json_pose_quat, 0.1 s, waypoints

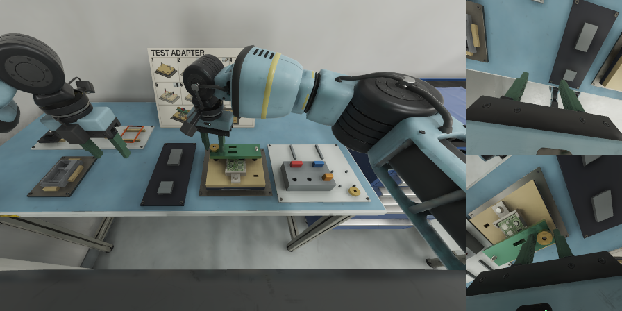R 524 58 953, 0 0 -100, 24 97 0, 37. L 455 314 1002, 0 0 -100, 1 -100 0, 62. Base. Head 0 50. Camera 192 0 1305, 64 0 -77, 0 -100 0
{"right": {"position": [0.524, 0.058, 0.953], "rotation": [0.000, -0.121, -0.993, 0.000], "gripper": 0.037}, "left": {"position": [0.455, 0.314, 1.002], "rotation": [0.002, -1.000, -0.004, 0.000], "gripper": 0.062}, "base": [0.000, 0.000, 0.000], "head": [0.000, 0.872]}

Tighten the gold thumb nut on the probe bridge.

{"right": {"position": [0.523, 0.058, 0.953], "rotation": [0.000, 0.221, -0.975, -0.001]}, "left": {"position": [0.456, 0.313, 1.003], "rotation": [0.000, -1.000, -0.005, -0.005]}, "head": [0.001, 0.870]}
